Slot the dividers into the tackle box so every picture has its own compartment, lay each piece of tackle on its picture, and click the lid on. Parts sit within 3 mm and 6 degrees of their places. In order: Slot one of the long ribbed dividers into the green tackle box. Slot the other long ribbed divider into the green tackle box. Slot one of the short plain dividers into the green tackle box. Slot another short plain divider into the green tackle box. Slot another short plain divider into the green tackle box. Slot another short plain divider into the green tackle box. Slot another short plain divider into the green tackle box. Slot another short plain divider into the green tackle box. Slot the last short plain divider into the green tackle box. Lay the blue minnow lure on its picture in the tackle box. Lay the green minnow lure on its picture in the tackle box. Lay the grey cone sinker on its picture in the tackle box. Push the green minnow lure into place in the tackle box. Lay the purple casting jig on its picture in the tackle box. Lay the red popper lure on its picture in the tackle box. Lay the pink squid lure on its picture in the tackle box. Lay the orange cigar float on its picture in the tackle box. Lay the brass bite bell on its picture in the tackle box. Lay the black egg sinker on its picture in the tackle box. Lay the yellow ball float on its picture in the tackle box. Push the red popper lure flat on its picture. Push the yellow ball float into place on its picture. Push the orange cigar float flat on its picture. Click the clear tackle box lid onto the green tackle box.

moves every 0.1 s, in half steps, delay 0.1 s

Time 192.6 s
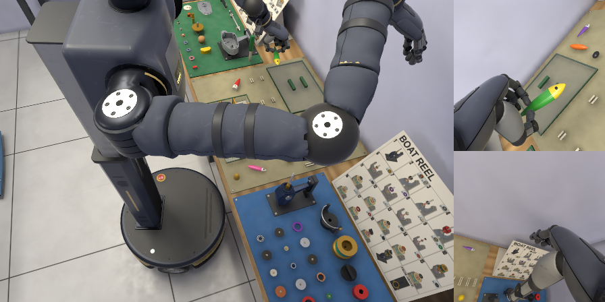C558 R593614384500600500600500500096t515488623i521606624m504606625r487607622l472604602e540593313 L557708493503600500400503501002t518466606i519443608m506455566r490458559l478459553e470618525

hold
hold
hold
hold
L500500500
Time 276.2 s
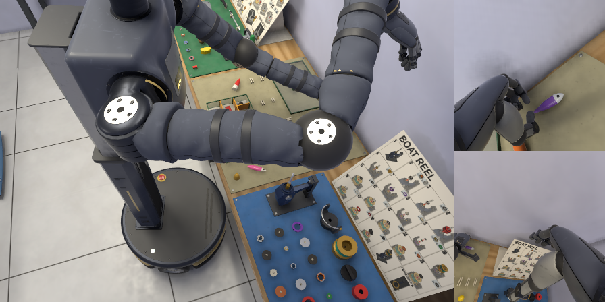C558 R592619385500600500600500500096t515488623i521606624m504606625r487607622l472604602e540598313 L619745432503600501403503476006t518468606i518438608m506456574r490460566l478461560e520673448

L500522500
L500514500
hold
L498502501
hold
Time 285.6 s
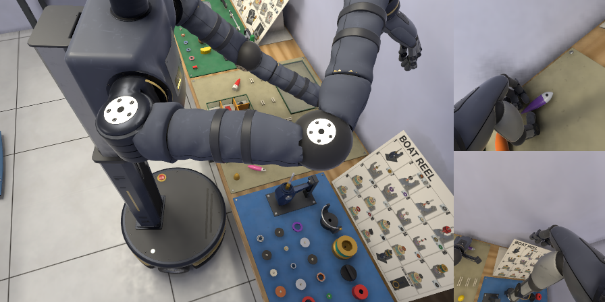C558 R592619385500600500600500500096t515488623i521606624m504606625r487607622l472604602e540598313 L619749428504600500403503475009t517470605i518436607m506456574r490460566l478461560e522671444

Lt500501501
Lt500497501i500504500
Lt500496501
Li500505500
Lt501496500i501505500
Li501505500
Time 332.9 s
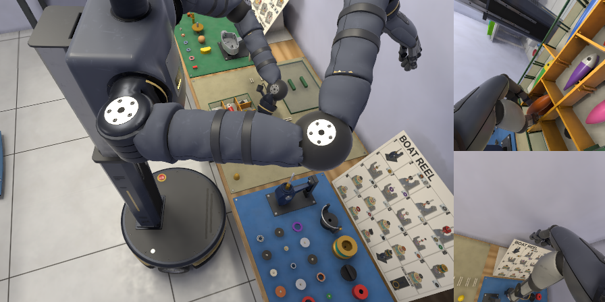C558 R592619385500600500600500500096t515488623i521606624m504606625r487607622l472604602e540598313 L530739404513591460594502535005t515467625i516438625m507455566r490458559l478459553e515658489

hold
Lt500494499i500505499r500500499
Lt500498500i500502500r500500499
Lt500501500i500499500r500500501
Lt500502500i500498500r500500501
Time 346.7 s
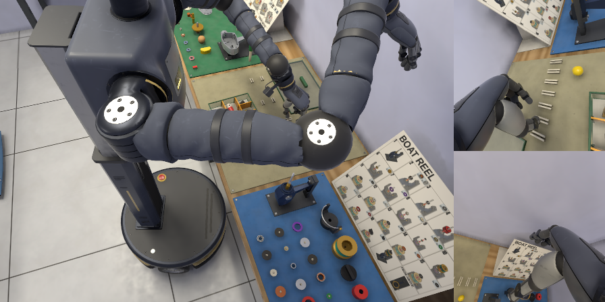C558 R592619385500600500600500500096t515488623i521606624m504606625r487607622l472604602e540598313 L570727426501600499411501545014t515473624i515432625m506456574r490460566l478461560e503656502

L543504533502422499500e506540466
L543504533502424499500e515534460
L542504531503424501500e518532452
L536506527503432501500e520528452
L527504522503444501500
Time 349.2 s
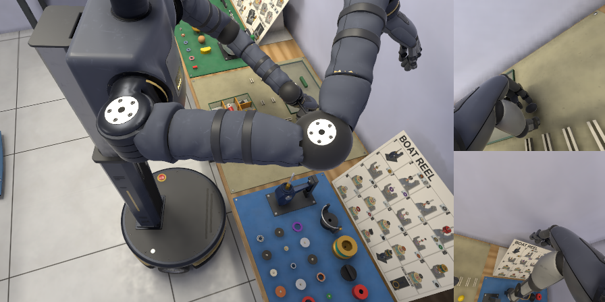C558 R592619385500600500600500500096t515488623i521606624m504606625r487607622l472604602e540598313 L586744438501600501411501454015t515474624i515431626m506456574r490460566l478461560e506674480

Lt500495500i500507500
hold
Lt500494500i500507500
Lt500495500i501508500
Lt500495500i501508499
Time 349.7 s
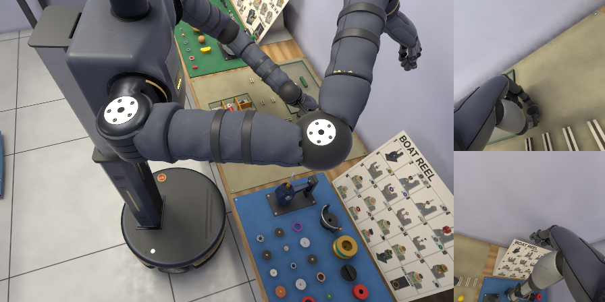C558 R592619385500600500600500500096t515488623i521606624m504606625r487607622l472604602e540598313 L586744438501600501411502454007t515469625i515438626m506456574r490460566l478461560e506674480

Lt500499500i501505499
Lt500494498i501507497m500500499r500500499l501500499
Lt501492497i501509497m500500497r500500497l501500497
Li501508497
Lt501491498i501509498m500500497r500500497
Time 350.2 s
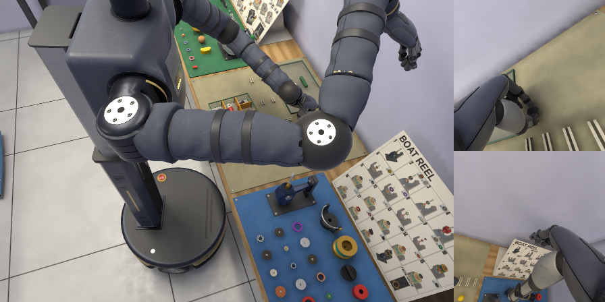C558 R592619385500600500600500500096t515488623i521606624m504606625r487607622l472604602e540598313 L586744438501600501411501454005t515469624i516441626m506456573r490460564l479461558e506674480

Lm500500497r500500497l500500498
hold
Lm500500497r500500497l500500498
L500500500m500500497r500500497l500499498
L500496500
L500492500m500500497r500499498l500499498e505492507
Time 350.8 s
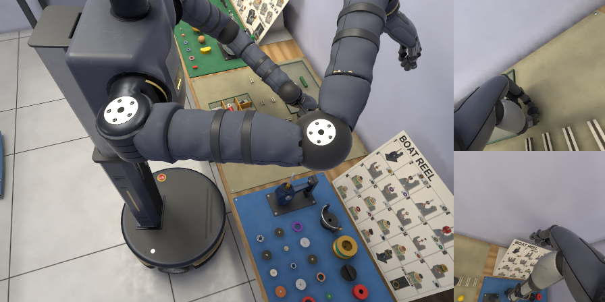C558 R592619385500600500600500500096t515488623i521606624m504606625r487607622l472604602e540598313 L586744438501600501411502454005t515469625i516442626m506456568r490460560l479461554e506674480

L500486500
L500482500
L500480500r500498499l500499499
L500482500
L500488500
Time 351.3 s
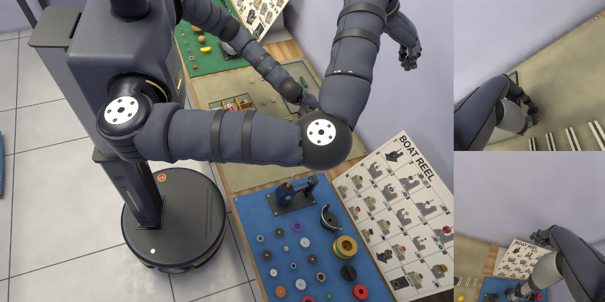C558 R592619385500600500600500500096t515488623i521606624m504606625r487607622l472604602e540598313 L586741438501600501411502454005t515469625i516442626m507456565r490459558l478459552e507673482

L500496500
hold
hold
L500482500
L495464498
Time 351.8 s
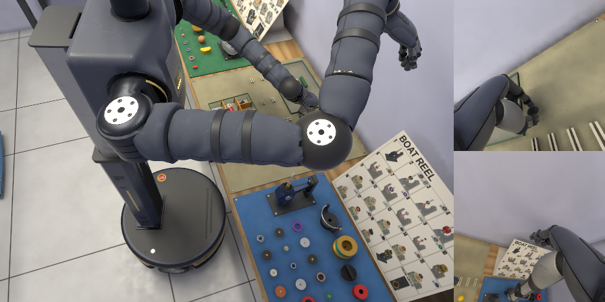C558 R592619385500600500600500500096t515488623i521606624m504606625r487607622l472604602e540598313 L585739438501600501411501454005t515469625i516442626m506456565r490458557l478459552e507672482

L474452488500502500500
L445452474500506500500
L413462458500508500500e476500522
L388478446500508500500e470510516
L377492442501508502500e465520505
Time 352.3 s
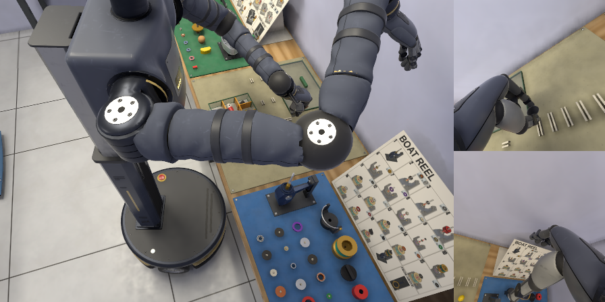C558 R592619385500600500600500500096t515488623i521606624m504606625r487607622l472604602e540598313 L569727430502600501409502458005t515469625i516442626m507456565r490458557l478459552e502672488

L377500442501510502500e464526496
L392502447499508503500e471526492
L413504456498506501500e476524488
L439502470500504500500
L463502482501504502500
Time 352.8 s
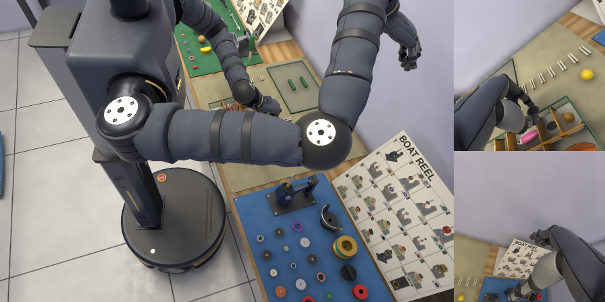C558 R592619385500600500600500500096t515488623i521606624m504606625r487607622l472604602e540599313 L544728418502600500407502464005t515469625i516442626m507456565r490458557l478459552e495677487

L481502490501502502500
hold
hold
hold
L501510502
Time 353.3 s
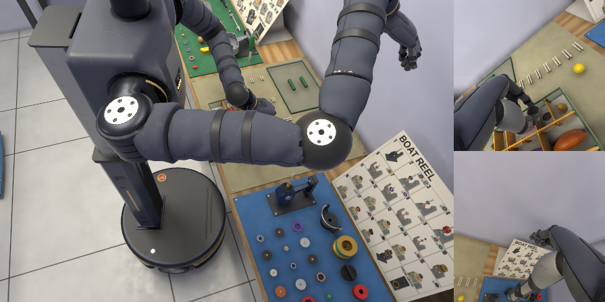C558 R592619385500600500600500500096t515488623i521606624m504606625r487607622l472604602e540598313 L541728416501600501406501465005t515469625i516442626m507456565r490458557l478459552e494679485

L501522504500498500500t502490497i501508497
L501532504
L500538500
L500536500
L500528500
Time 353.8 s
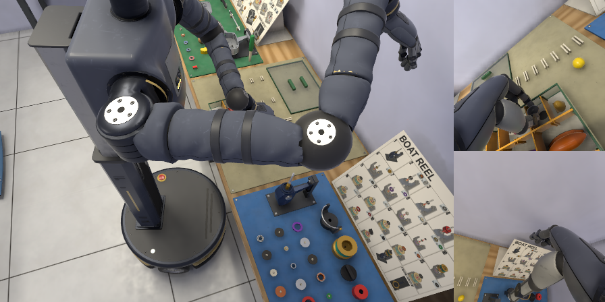C558 R592619385500600500600500500096t515488623i521606624m504606625r487607622l472604602e540598313 L541735417501600501407501464005t516468624i516441626m507456565r490458557l478459552e492680485

L500518500
L498510501
L500504500
Le504496500
hold
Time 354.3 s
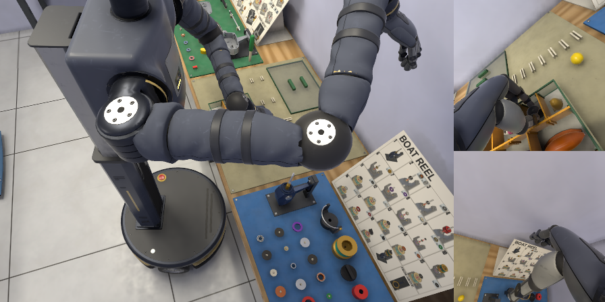C558 R592619385500600500600500500096t515488623i521606624m504606625r487607622l472604602e540598313 L541739417501600501407501464005t516468624i516441626m507456565r490458557l478459552e491681484

L500500500
Lt501493498i501506498
Lt500498500i500502500
Lt500501500i500499500
Lt500502500i500498500
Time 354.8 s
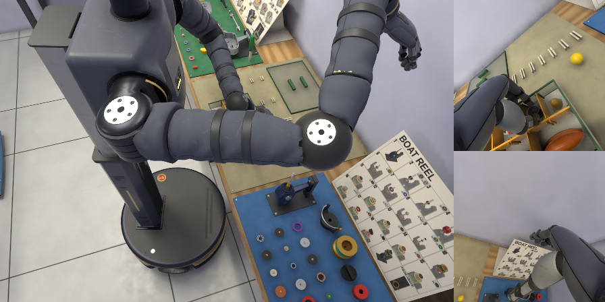C558 R592619385500600500600500500096t515488623i521606624m504606625r487607622l472604602e540598313 L541739417501600501407501464006t515470625i516441626m507456565r490458557l478459552e491680484

Lt500503500i499497500
Lt500503500i499495500
Lt500504500i499494500
Li499493500
Lt500505500i499492501
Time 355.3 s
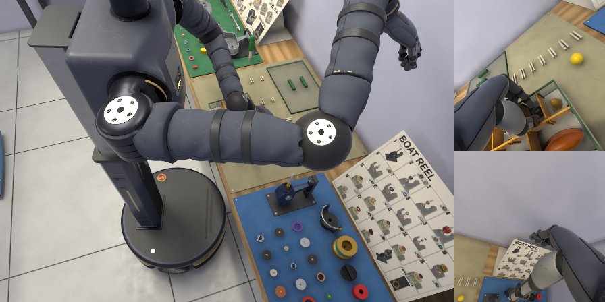C558 R592619385500600500600500500096t515488623i521606624m504606625r487607622l472604602e540598313 L541738417501600501407501464008t515471624i516441625m507456565r490458557l478459552e491680484

Li499492501
Lt501506500i499491501
hold
Lt500507501i498490502
Lt500508501i498489502
Li498488502
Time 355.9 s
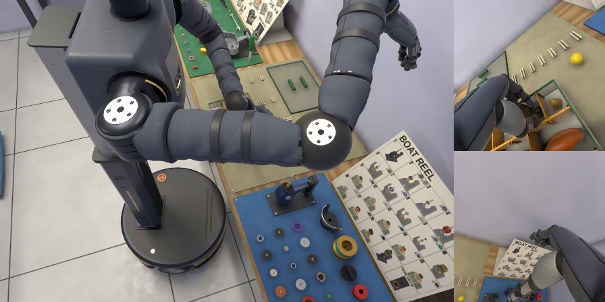C558 R592619385500600500600500500096t515488623i521606624m504606625r487607622l472604602e540598313 L541738417501600501407502464008t516471623i516440624m507456565r490458557l478459552e491680484

L503500501t500509502i498488502
L503498501t500510502i498487502
L501498502t500510502i498487502
L501498502t500510501i498486502
Lt500510501
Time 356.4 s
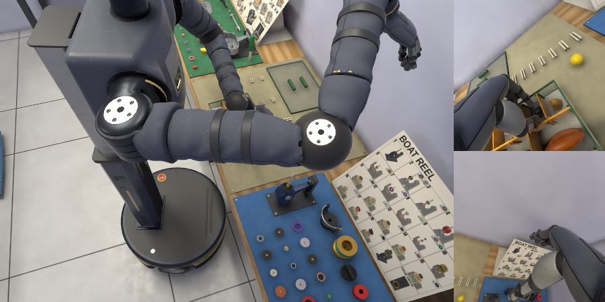C558 R592619385500600500600500500096t515488623i521606624m504606625r487607622l472604602e540598313 L541738417501600500407501464010t516472624i515438625m507456565r490458557l478459552e492680484

hold
Lt500510502i498487502
Lt500511502i498487502
L503500501i498486502
L503490501
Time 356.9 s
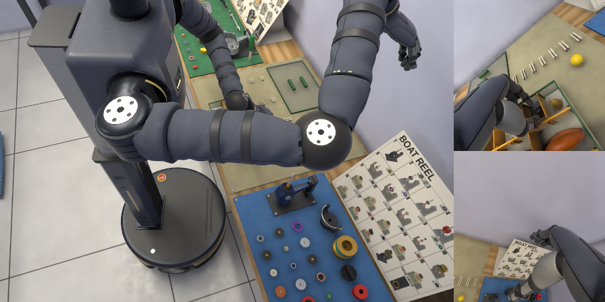C558 R592619385500600500600500500096t515488623i521606624m504606625r487607622l472604602e540598313 L541737417501600500407501464011t516473624i515437626m507456565r490458557l478459552e492680484

L504476499500502500500
L513462489500514500500
L527454475500528500500t499507500
L546462453500540500500t499494499i500503499m500500502r500500502l500500502e549478494
L562476434499548498500t499489499i501509499m500500506r500501504l500500503e561476481
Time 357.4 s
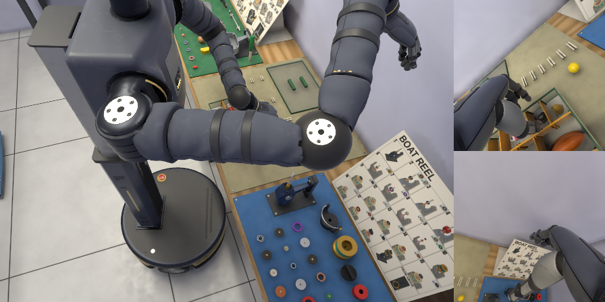C558 R592619385500600500600500500096t515488623i521606624m504606625r487607622l472604602e540598313 L544730414501600500403501474028t516483626i513424627m506456565r490458557l478459552e495678485

L570490424499552498500i502510498m500500506l501502505
L570498426500552500500t500494499i501507499m500500505l500501503
L561502436500546500500m500501503r500500502
L549502449497538499500m500500502l500500502
L533502464497528499500t500499500m500500502r499500502
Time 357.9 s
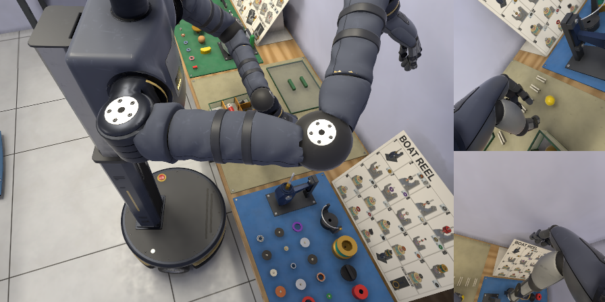C558 R592619385500600500600500500096t515488623i521606624m504606625r487607622l472604602e540598313 L562727395502600500402502522011t515472624i515434626m507457572r490459562l478460556e512672477

L521502477497518499500r499500502
L510500488r500500502l500500501
Lr500500502
L500500500500500500500
Lr500501501l501501501
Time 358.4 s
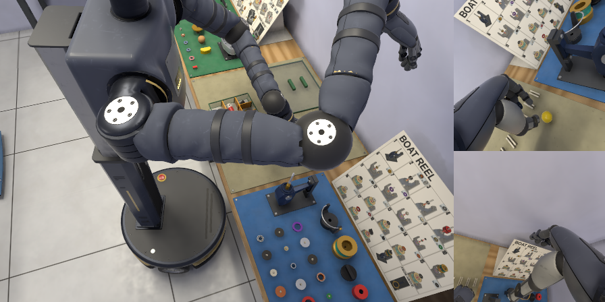C558 R592619385500600500600500500096t515488623i521606624m504606625r487607622l472604602e540598313 L566728391502600499405502532010t515471624i515434626m507457574r490459565l478460559e514671475

L498504501t500504500i500497500r500501501
L497516499t500505500i500496500
L496530500
L496546500e493510492
L496554501t500501500
L498550501
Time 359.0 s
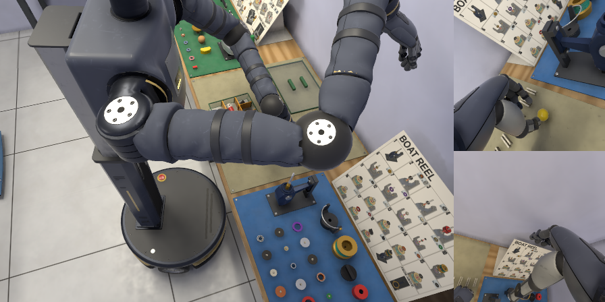C558 R592619385500600500600500500096t515488623i521606624m504606625r487607622l472604602e540598313 L566734391502600499405502532017t515476624i515431626m507457574r490460566l479461560e513672474

L500540500
L500526500
L500516500
hold
hold
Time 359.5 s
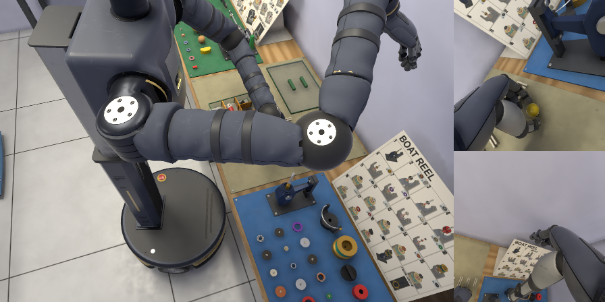C558 R592619385500600500600500500096t515488623i521606624m504606625r487607622l472604602e540598313 L566743391502600499405502532017t515476624i515431626m507457574r490460566l479461560e510675472

hold
Lt500495500i500507500
hold
Lt500495500i500507500
Lt500499500i500503499
Lt500495499i501507498m500500499r500500499l500500499
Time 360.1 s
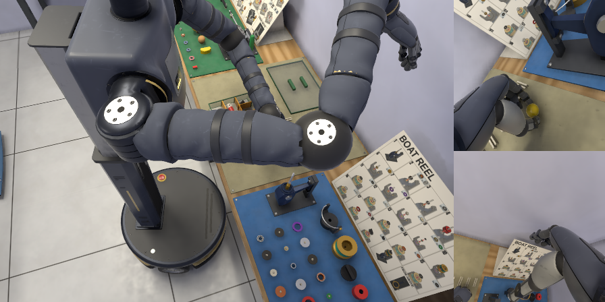C558 R592619385500600500600500500096t515488623i521606624m504606625r487607622l472604602e540598313 L566743391502600499405502532012t515473625i515435626m507457574r490460566l479461560e510675472

Lt500494498m500500497r500500497l500500497
Lt501492498i501507498
Lm500500497r500500497
Lt501493499m500500497r500500497l501499498
Lm500500497l501499498
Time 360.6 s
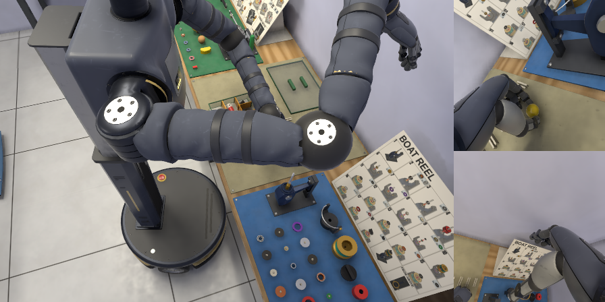C558 R592619385500600500600500500096t515488623i521606624m504606625r487607622l472604602e540598313 L566743391502600499405502532011t515473624i515437625m507456571r490460563l479461557e510675472

hold
Lm500500498r500499498l500499498
hold
hold
L499496498
L499492498
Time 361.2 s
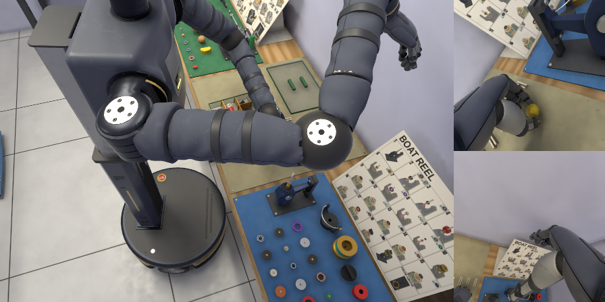C558 R592619385500600500600500500096t515488623i521606624m504606625r487607622l472604602e540598313 L566743391502600499405502532011t515473625i515437625m507456567r490459559l479459554e510675472

L500488500
L501484502
L500482500
L498482501
L498488501
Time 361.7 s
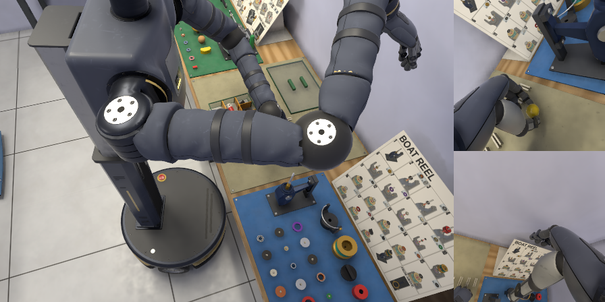C558 R592619385500600500600500500096t515488623i521606624m504606625r487607622l472604602e540598313 L566740391502600499405503532011t515473625i515437625m507456567r490459559l479459554e511674473

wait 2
L500500500
L500498500
L500486500
L497470503
L488458519e504482528
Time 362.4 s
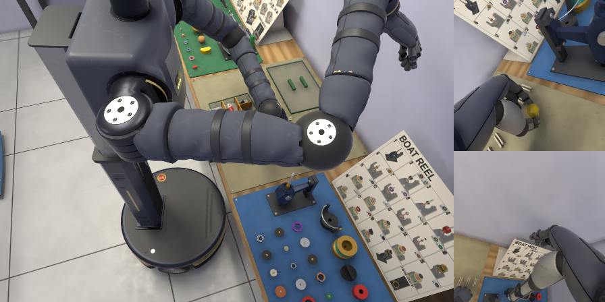C558 R592619385500600500600500500096t515488623i521606624m504606625r487607622l472604602e540598313 L566737391502600499405502532011t515473625i515437625m507456567r490459559l479459554e511674473

L473456542500498500500e493478550
L457466568500496500500e471478571
L443478588501496502500e453476584
L436488597501496502500e442470590
L435494600500496500500e435464589
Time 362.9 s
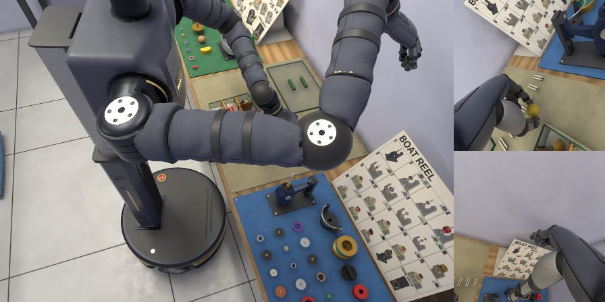C558 R592619385500600500600500500096t515488623i521606624m504606625r487607622l472604602e540598313 L557728404502600499405503530011t515473625i515437625m507456567r490459559l479459554e506668488

L437498599500496500500e431458584
L436500597e427450579
L436502597501496502500e427442573
L438502596e428436564
L446502583500498500500e438438551
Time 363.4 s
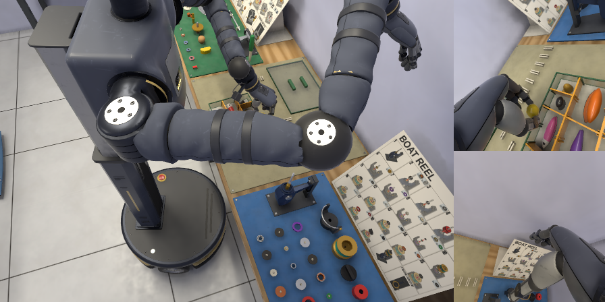C558 R592619385500600500600500500096t515488623i521606624m504606625r487607622l472604602e540598313 L540727431502600499404502527011t515473625i515437625m507456567r490459559l479459554e487656511

L456502566500498500500
L469502548
L480502531500498500500
L490500514500498500500
hold
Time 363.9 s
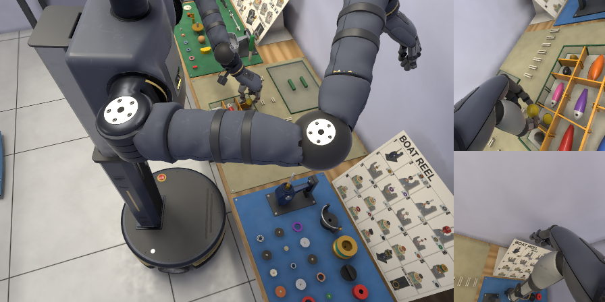C558 R592619385500600500600500500096t515488623i521606624m504606625r487607622l472604602e540598313 L529728447503600499403503525011t515473625i515437625m507456567r490459559l479459554e474643520

hold
hold
L503510501
L503522501
L500532500
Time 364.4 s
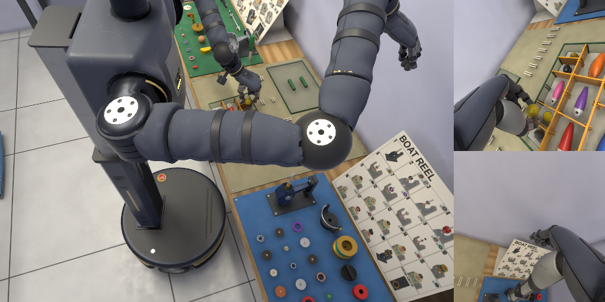C558 R592619385500600500600500500096t515488623i521606624m504606625r487607622l472604602e540598313 L529729448502600499403502524011t515473625i515437625m507456567r490459559l479459554e475643520

L500536500
L499532498
L500526500
L500518500
L500510500
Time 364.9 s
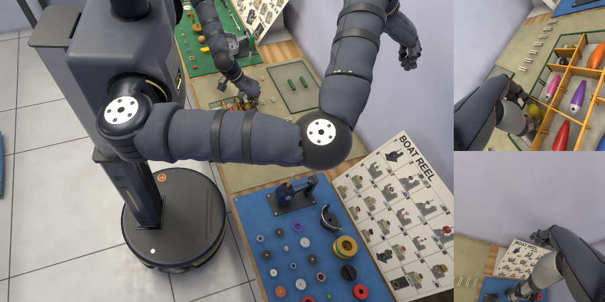C558 R592619385500600500600500500096t515488623i521606624m504606625r487607622l472604602e540598313 L529737448502600499403502525011t515473625i515437625m507456567r490459559l479459554e475648518

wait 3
Lt500496499i500503499
Lt499500500i500501500
Lt500502500i500499500
Lt500503500i500497500
hold
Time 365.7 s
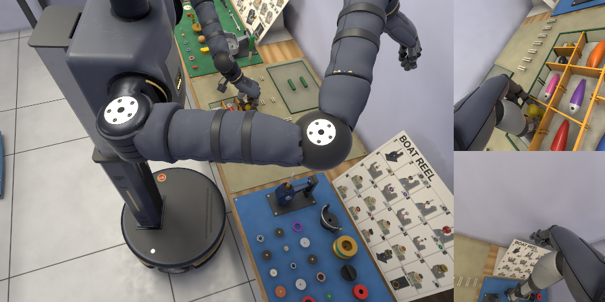C558 R592619385500600500600500500096t515488623i521606624m504606625r487607622l472604602e540598313 L529738448502600499403502525013t515474625i515436626m507456567r490459559l479459554e475649518

hold
hold
hold
hold
Li499498500
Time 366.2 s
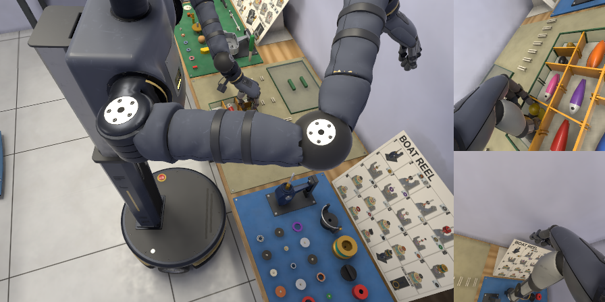C558 R592619385500600500600500500096t515488623i521606624m504606625r487607622l472604602e540598313 L529738448502600499403502525016t515476625i515434625m507456567r490459559l479459554e475649518

L500492500
L500478500
L502460499501506508500i500499500
L504444499503518518500t500499500m500500502r500500502l500500501
L507434495504526528500m500499503r500501503l500500502
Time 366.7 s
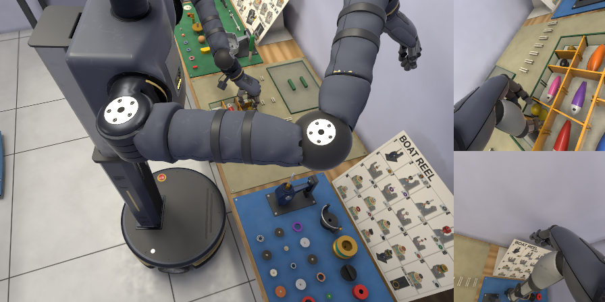C558 R592619385500600500600500500096t515488623i521606624m504606625r487607622l472604602e540598313 L529733448500600500403500526017t515476625i515432625m507456567r490459559l479459554e475646519

L509430490506532534500m499499504r500502503l500500503
L510430486507534536500t500499500m499499503r500501503
L513444473506534534500e561486485
L517466459508532531500m500500502r500500502l500500502
L517486461509526524500m500500502r500500502
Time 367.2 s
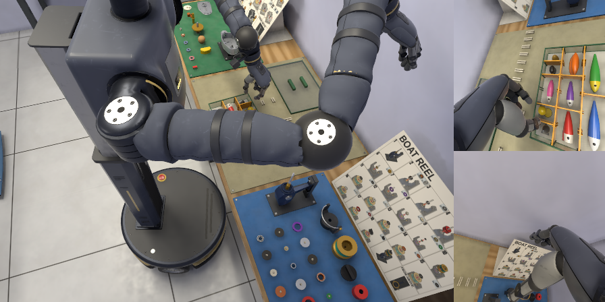C558 R592619385500600500600500500096t515488623i521606624m504606625r487607622l472604602e540598313 L531716445473596509418473550016t515475625i515432625m506456571r490460563l478459557e486637519

L512500470507518519500
L506504483504508509500m500500502r500499502l501502502
Lr500499501
Ll500501501
L500500500500500500500m500500501
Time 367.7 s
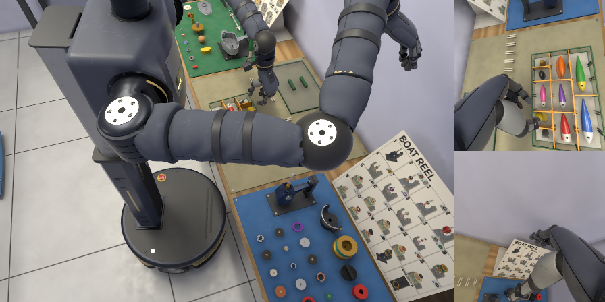C558 R592619385500600500600500500096t515488623i521606624m504606625r487607622l472604602e540598313 L533715439462591518430459559016t515475625i515432625m506456574r490460566l479461560e497641513

hold
hold
L500500500t509495500i500496501m500500504
Lt535479494i499472499m499496523r500502510l500500502
Lt550460480i506443486m497459549r497481544l498496524
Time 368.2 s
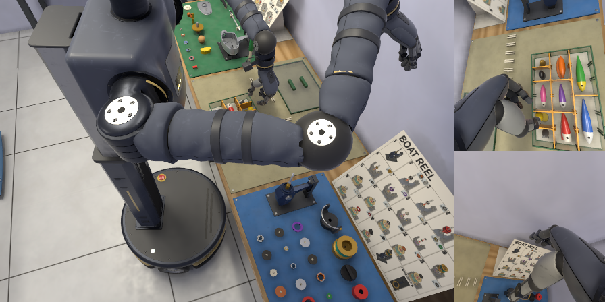C558 R592619385500600500600500500096t515488623i521606624m504606625r487607622l472604602e540598313 L533715439462591518431459559015t517474625i515431626m506456575r490460566l478461560e497641513

Lt542445464i509437475m494406534r493432551l489466544
Lt509440455i509454475m499401507r492399522l485428531
Lt491457466i508478484r495418494l484422502
Lt490479483i504494494m503475484r499460482l489456490
Lt494495497i500507507m501496496r500490492l498487492
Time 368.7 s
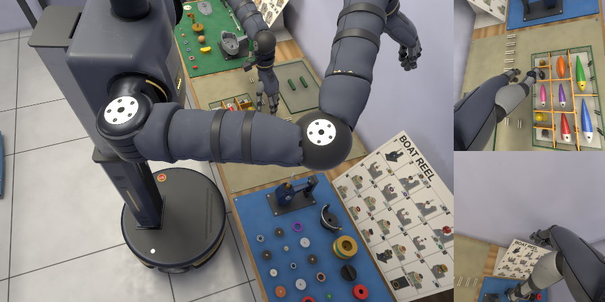C558 R592619385500600500600500500096t515488623i521606624m504606625r487607622l472604602e540598313 L533715439462591518430459559031t564404580i524359601m503357611r482370610l464398601e497641513

Lt498510508i492533523m500526514r501512507l499503502
Lt491525513i490563526m500579512r503561515l502528512
Lt481539510i493573516m502599475r506594486l511566499
Lt469546498i498556503m502574455r506580456l515571471
Lt474534494r504540450l510547457
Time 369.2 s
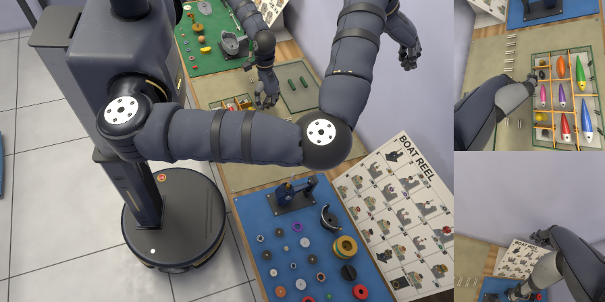C558 R592619385500600500600500500096t515488623i521606624m504606625r487607622l472604602e540598313 L533715439462591518430459559000t549420588i516418629m504427618r486420618l467415604e497641513

Lt483521496i501512498l506514470
Lt493507497i500503499
Lt498502498m500500496r500500497l501499496
L492502501498500494500t499501499i501504499
L480506503492500486500t499501499i500502500
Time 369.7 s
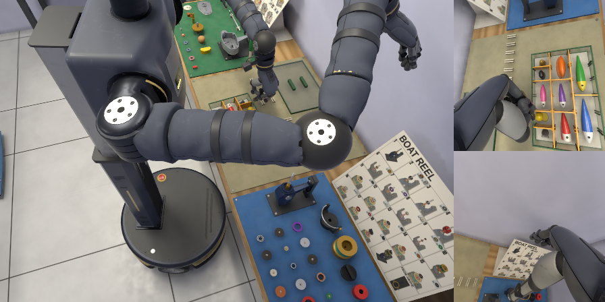C558 R592619385500600500600500500096t515488623i521606624m504606625r487607622l472604602e540598313 L533715439463591518430460559000t523455582i517450625m506457576r490460567l477461562e496641514

L467518508486500475500
L455526511481498467500
L455532511478498465500t499500499
L460532509478500465500
L466534506479500467500i500499500
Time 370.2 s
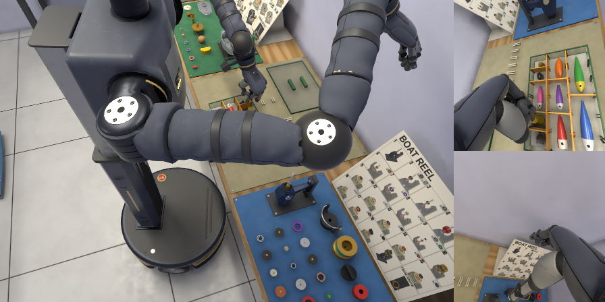C558 R592619385500600500600500500096t515488623i521606624m504606625r487607622l472604602e540598313 L525721440487599503423488563000t521456581i517453624m506457575r490460567l478461560e479638521

L468534506480500469500
L472532506484500474500
L477528507487500477500i500498501e451518499
L481526505487500477500i500498501e449524496
L484526502488500481500
